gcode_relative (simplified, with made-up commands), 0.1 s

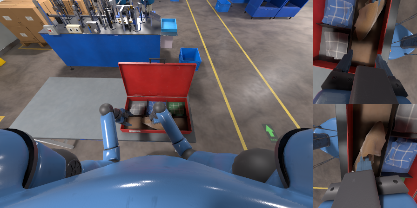R 412 16 909, 1 15 -99, 97 25 4, 2. L 418 198 933, 10 -43 -90, -99 2 -12, 71. Base. Head 0 58. Camera 100 0 1670, 53 0 -85, 0 -100 0

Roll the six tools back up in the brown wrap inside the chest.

T1 G91 G1 X-1.2 Y-1.1 Z1.6 A-0.6 B-0.4 C-1.0 S0.6
T2 G91 G1 X1.8 Y4.6 Z-2.4 A0.0 B0.6 C0.5 S74.6
